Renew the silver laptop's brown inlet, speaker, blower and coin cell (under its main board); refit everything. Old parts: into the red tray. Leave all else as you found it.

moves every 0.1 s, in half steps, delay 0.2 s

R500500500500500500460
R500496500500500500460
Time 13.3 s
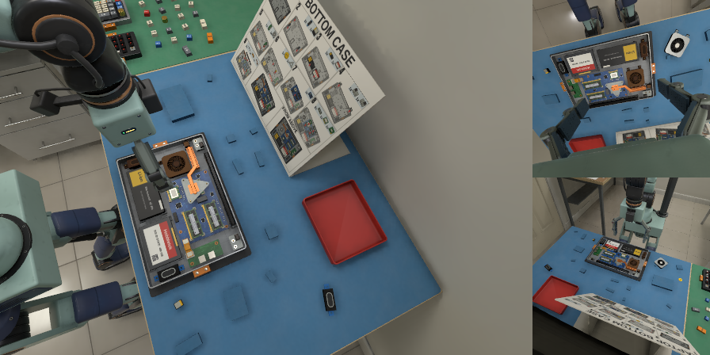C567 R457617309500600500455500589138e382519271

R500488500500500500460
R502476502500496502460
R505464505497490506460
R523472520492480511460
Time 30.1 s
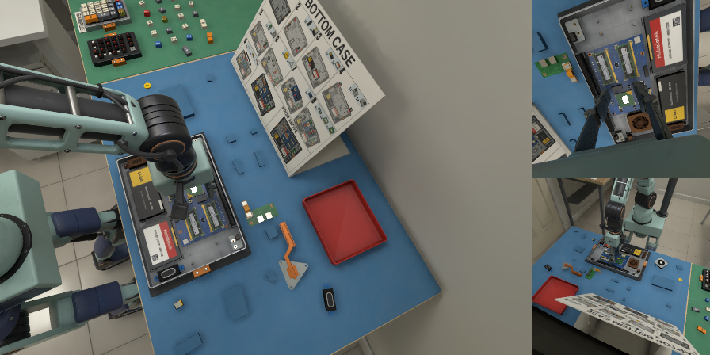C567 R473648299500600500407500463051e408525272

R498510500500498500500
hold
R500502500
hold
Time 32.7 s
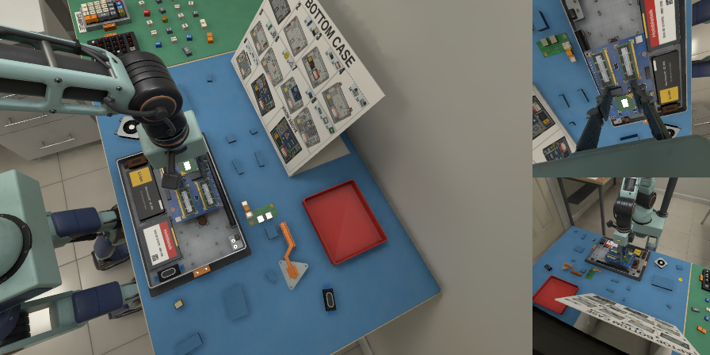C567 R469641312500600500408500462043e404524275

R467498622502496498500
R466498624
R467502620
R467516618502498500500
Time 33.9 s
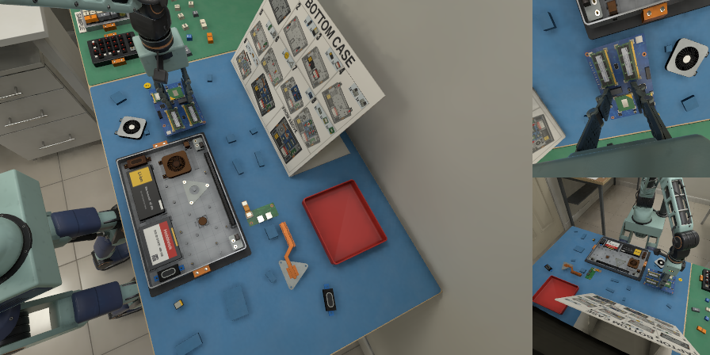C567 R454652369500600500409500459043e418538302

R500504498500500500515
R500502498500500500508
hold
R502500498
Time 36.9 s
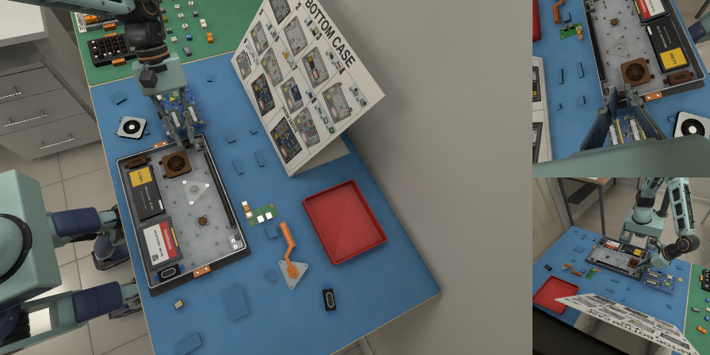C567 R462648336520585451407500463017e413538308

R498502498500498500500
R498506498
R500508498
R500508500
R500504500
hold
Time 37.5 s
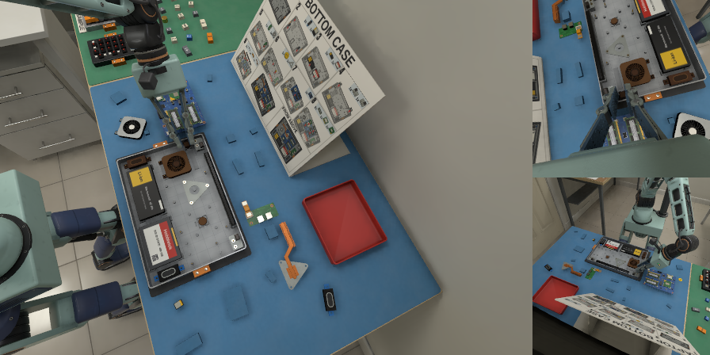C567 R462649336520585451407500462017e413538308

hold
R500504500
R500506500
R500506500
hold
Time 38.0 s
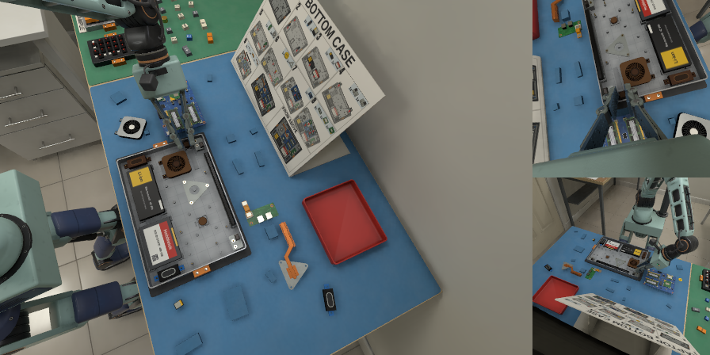C567 R462650336520585451407500462017e413538309

hold
hold
R500500500502500500493
hold
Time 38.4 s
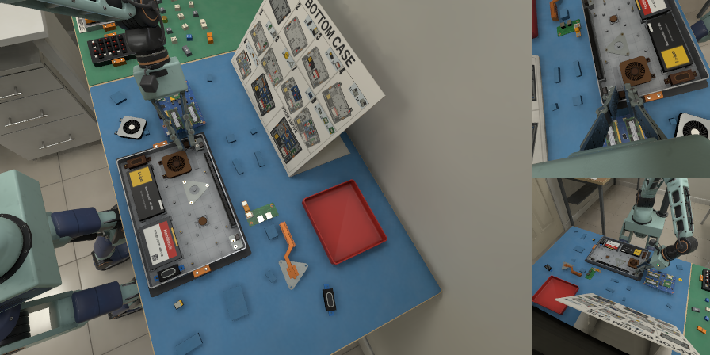C567 R462650336520585451407500462017e413538309

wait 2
R500500500500500500497
R500500500500500500497
R500500500500500500497
R500500500500500500497
R500500500500500500497
R500498500500500500497
R502494500500500500497
R502486500500500500497
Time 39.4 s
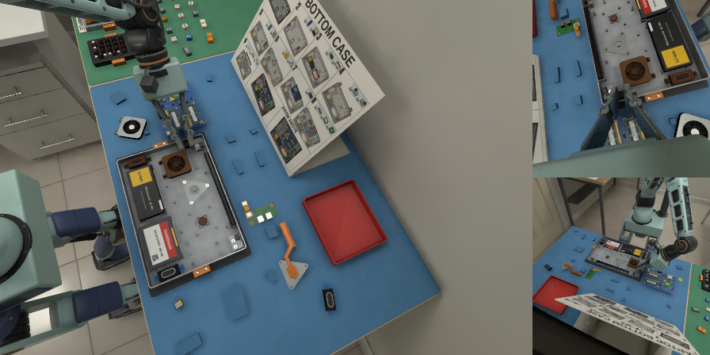C567 R462650336520585451407500462013e413538308

R500478500500500500497
R507468495500500500505
R523458485500498502500
R547460469500496502500
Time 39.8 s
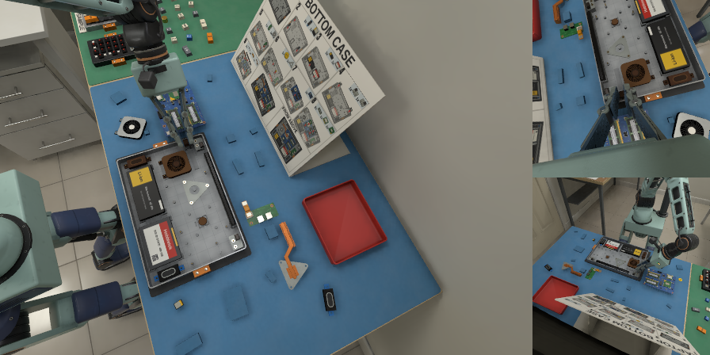C567 R462647336520585452407500462013e412537307

R575472449498494500500
R595486436498494500500
R602494431500492500500
R602500431500492498500
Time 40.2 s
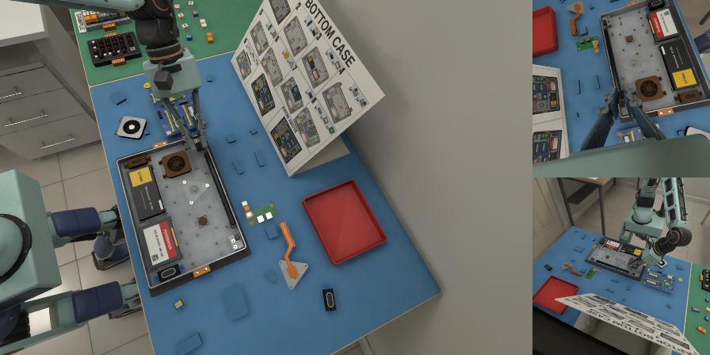C567 R475639328521585452409499459012e413535302

R602500431500492498500
R602500431500492498500
R602500431500492498500
R602500431500490498500
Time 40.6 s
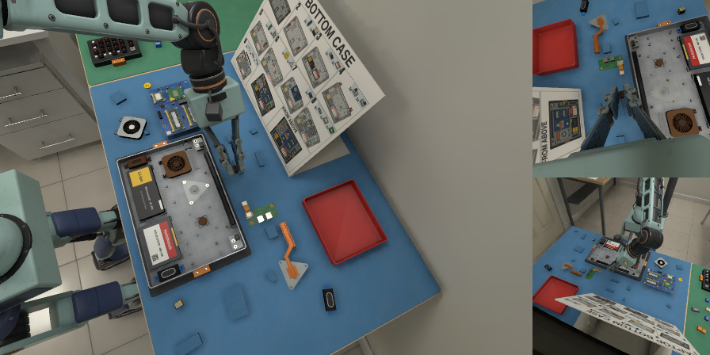C567 R497639312523585453411499454012e420537297

R604500431500490498500
R602500431500492498500
R600500433498492498500
R602500431498492498500
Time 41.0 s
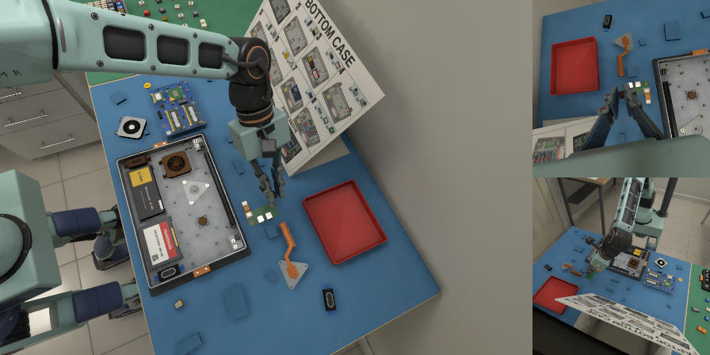C567 R519639297526585455414499449012e430541291

R604500431500490498500
R600502433500490498500
R595506436500492498500
R579514450500494498500
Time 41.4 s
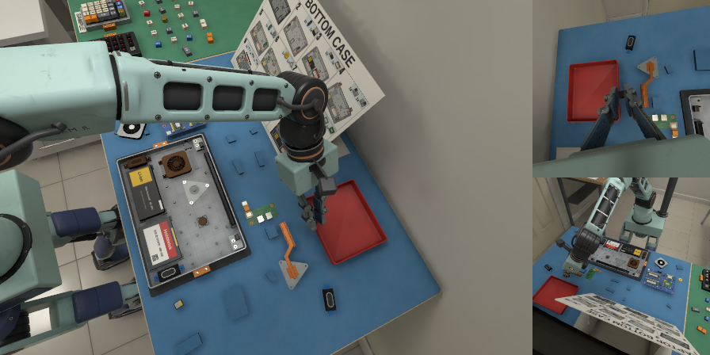C567 R542639282528585456417499444012e441550286

R556520464500494498500
R531522483
R513518494
R504514501
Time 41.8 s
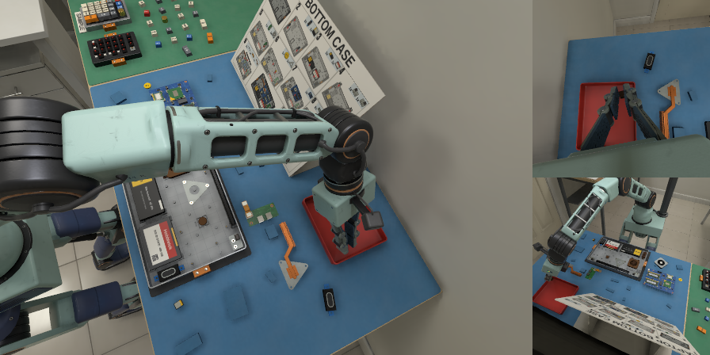C567 R556642272530586458419499441012e451562281

hold
hold
hold
R498514502
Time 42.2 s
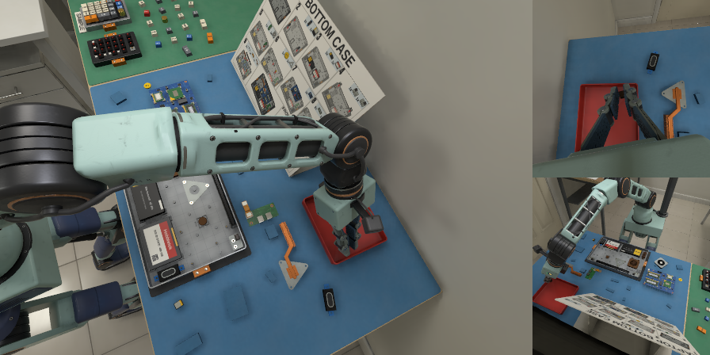C567 R557645271531585458420499440012e453564281

R498528502
R500532502
R502528500500500498500
R500520500
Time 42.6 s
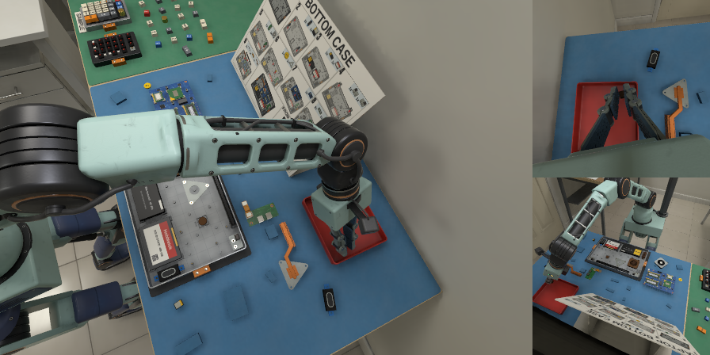C567 R557648271531585458420499440012e453565281

R500514500
R500506500
R500502500
hold
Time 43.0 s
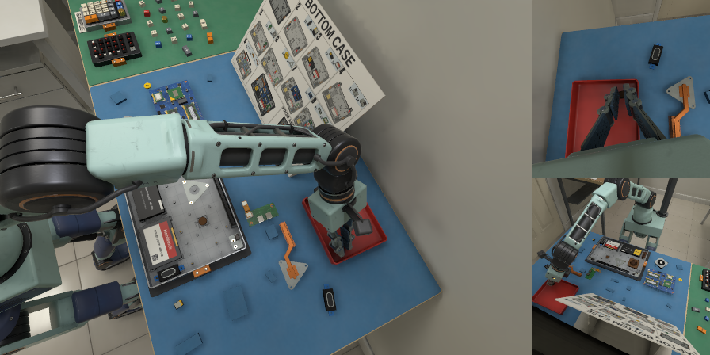C567 R557652271531585458420500440012e454566281

hold
R500504500
hold
hold
R500506500
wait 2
R500504500500500500515
R500504500500500500508
hold
R500498500
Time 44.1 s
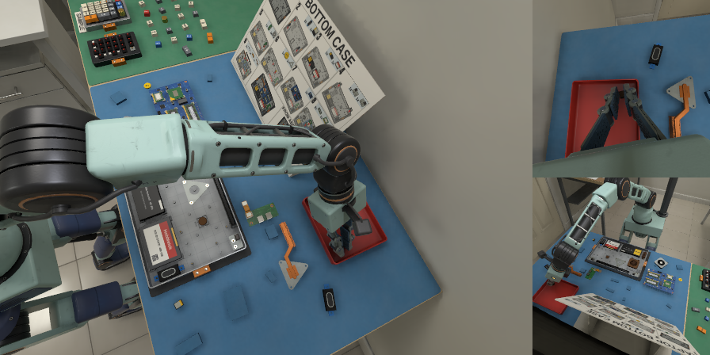C567 R557653271532585458420500440014e454566281

hold
hold
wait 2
R500480500
R496462497500502500500
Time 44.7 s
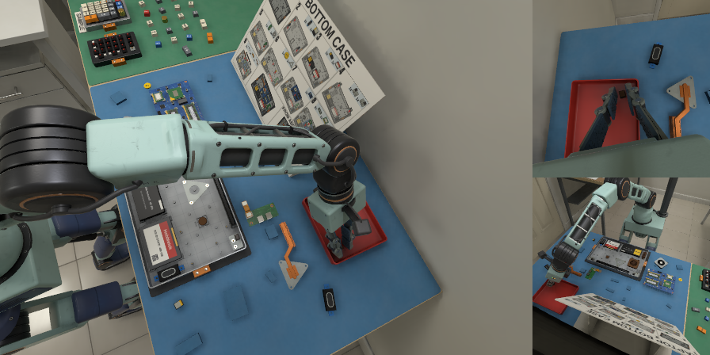C567 R557653271532585458420500440021e454566281

R475456490500514500500
R450466484500528500500
R421474474500542500500
R396486464500554502500e470458497
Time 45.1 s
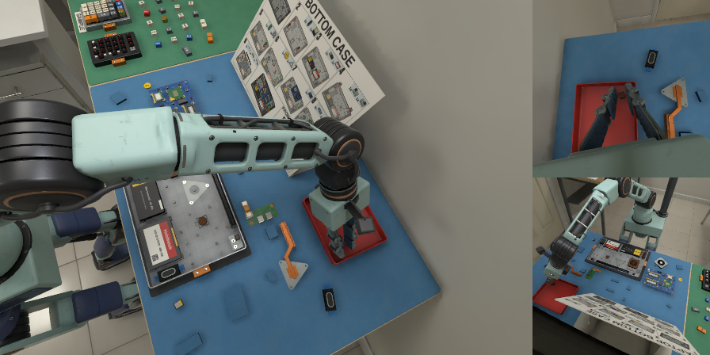C567 R555647270530585457417500444021e452563281

R383494459500560502500e471460493
R379500459500564502500
R379500461500564502500
R379500461500564502500
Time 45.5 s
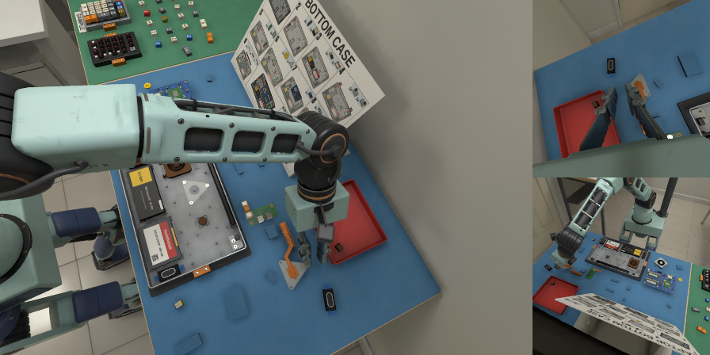C567 R535643263513585449403501477021e445553281

R379500459500564502500
R381502459501562504500
R383502459501562504500
R381502459500562502500
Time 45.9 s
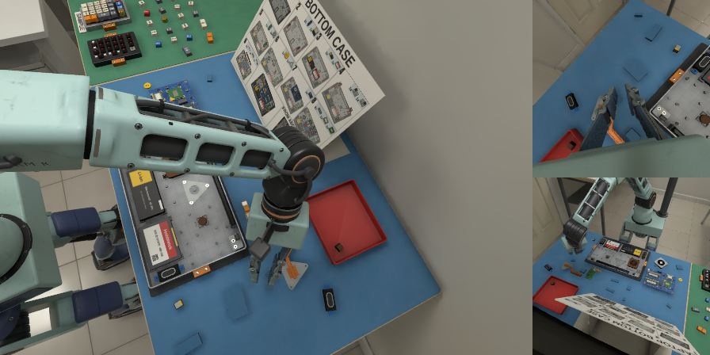C567 R508643255489585448403501524021e437545279

R383502461500562502500
R388508464502560502500
R408520469502552502500
R433530477500540502500
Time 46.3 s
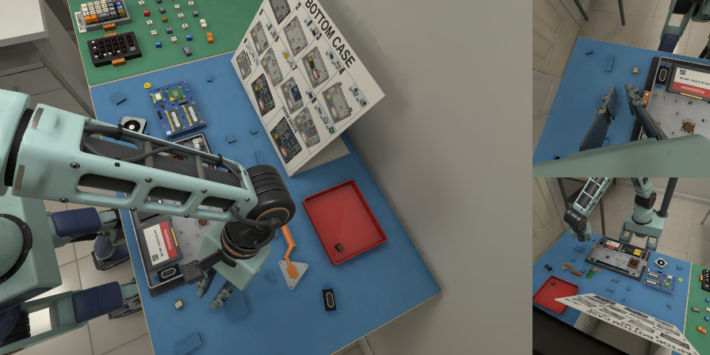C567 R482643246467585459424501565021e430538274

R465530489500524502500
R486524496
R498512498
R500504500
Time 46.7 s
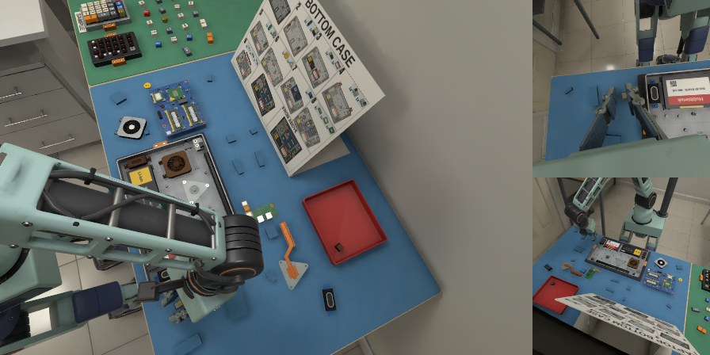C567 R467648241456585471446500584021e428536270

hold
hold
hold
R504502503
R505506505500502500500
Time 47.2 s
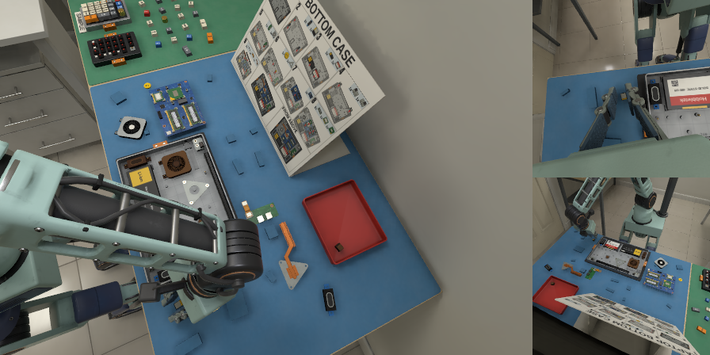C567 R466650241455585472447500585021e428537270

R504512503
R502516500
R500514500
R500508502
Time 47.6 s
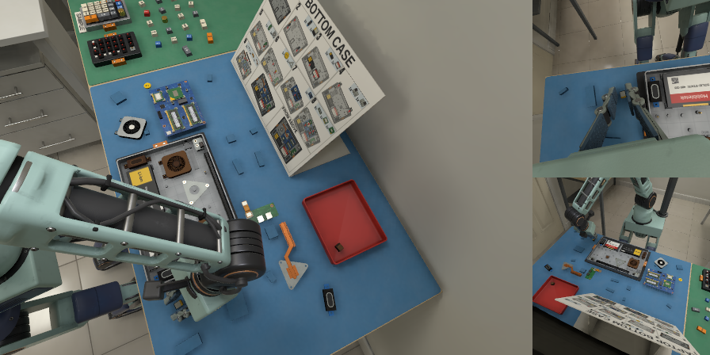C567 R467651242455585472448500585021e430537270

R500504500
hold
hold
hold
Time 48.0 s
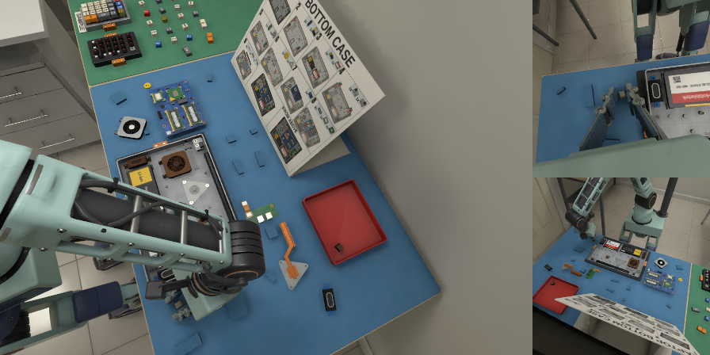C567 R467653242455585472448500585021e431538271

R500500500500500500489
hold
hold
hold
hold
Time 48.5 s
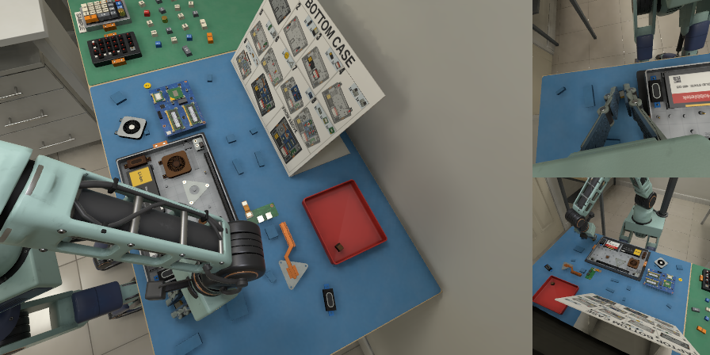C567 R467653242455585472448500585013e431538270

R500500500500500500497
R500500500500500500497
R500500500500500500505
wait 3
R500482500
R499464504500498500500
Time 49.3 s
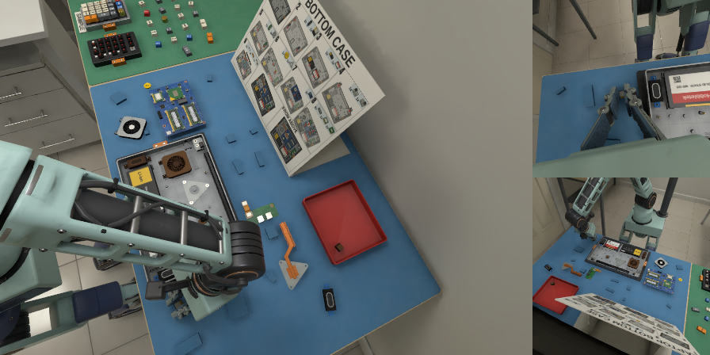C567 R467653242455585472448500585012e431538270

R499452520500488500500
R498452540500476502500
R494462576500464502500
R494476604500456500500
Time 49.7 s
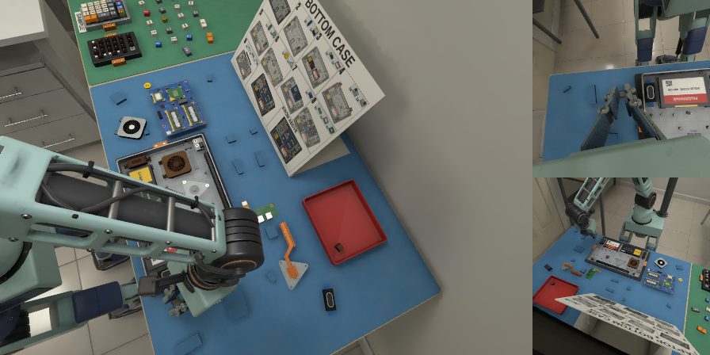C567 R467645245457585470442500582012e427535271

R491488620500450500500
R491496622500448502500
R493500622500450502500
R493500624502450500500
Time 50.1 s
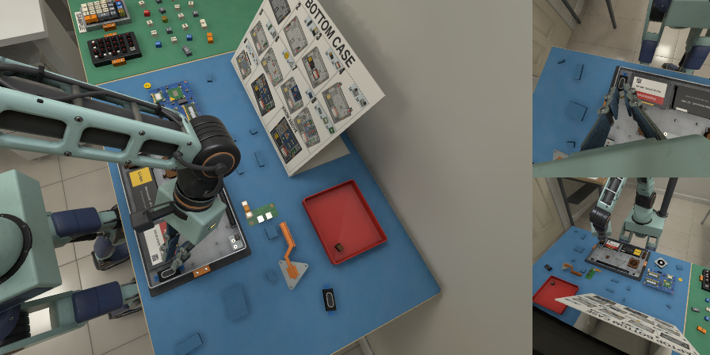C567 R466641268470585456418500557012e418531279

R492500626502448500500
R493500622502450500500
R493502624502450500500
R492502626502450500500
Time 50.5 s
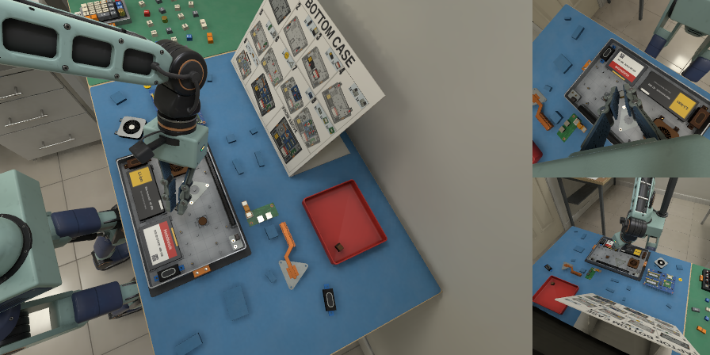C567 R464640295488584448402500521012e414530288

R493502624500448500500
R493504620502450500500
R494512602502456498500
R496520578502466498500
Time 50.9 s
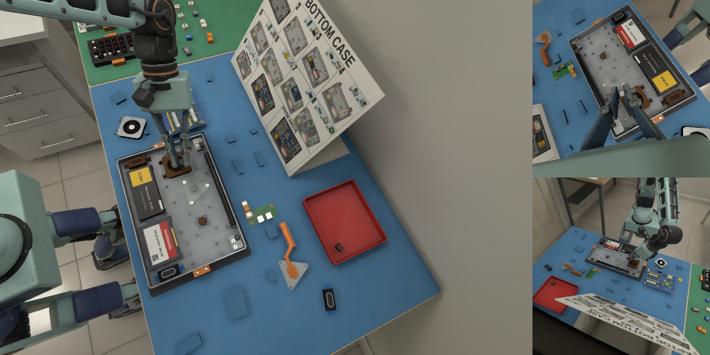C567 R463641322508585447402499482012e413533298

R497524544502482500500
R500522514500494500500
hold
R500504498
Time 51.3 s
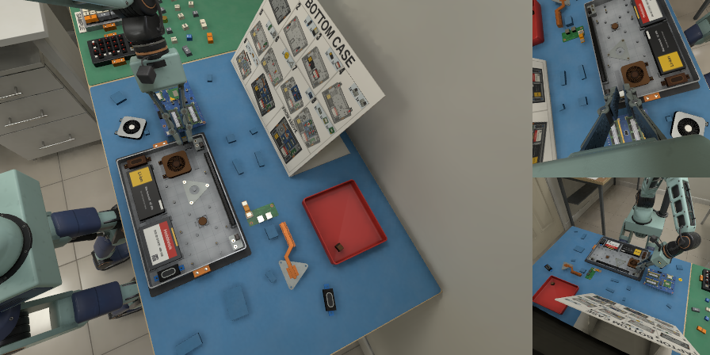C567 R462644336519585451407499463012e413537306

R500500500502500500500
hold
hold
hold
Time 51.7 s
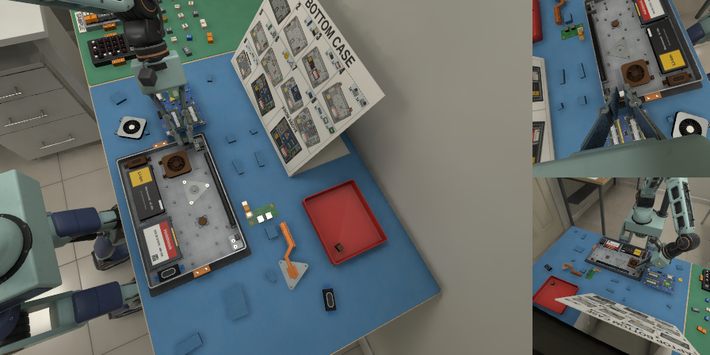C567 R462646336520585451407500462012e414537306

R500512500500498500500
R498520500500494500500
R498516500
hold
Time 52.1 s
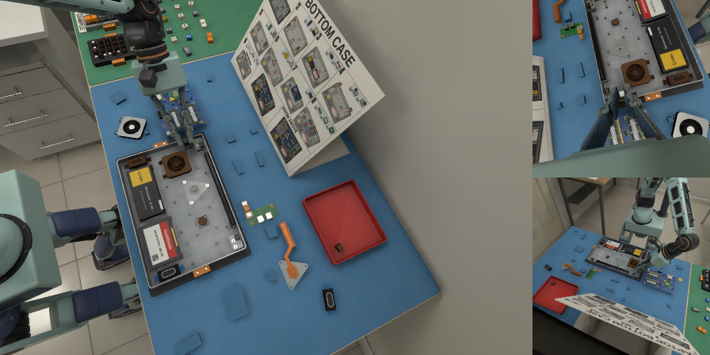C567 R462648336520585452408500461012e414537307

hold
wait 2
R500504500
R500508500498500498500
R498510500
